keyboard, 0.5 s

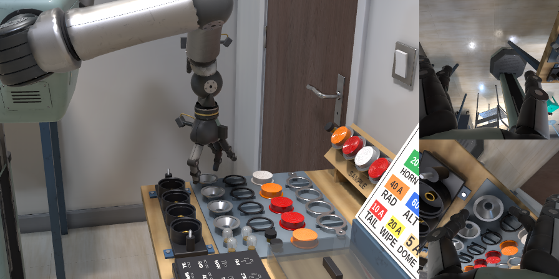R -5 603 1305, 0 100 0, 55 0 84, 71, tips 0 -45 145, 23 98 133, 0 43 147, -23 98 133. L -28 452 1605, 0 100 0, 11 0 -99, 126, tips 0 76 145, 23 -100 131, 0 -74 147, -23 -100 131. Base. Camera 646, 0 37 93, 100 -1 0

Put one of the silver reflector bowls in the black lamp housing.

R> d1 f10 index 0 1 -1 ring 0 1 -1
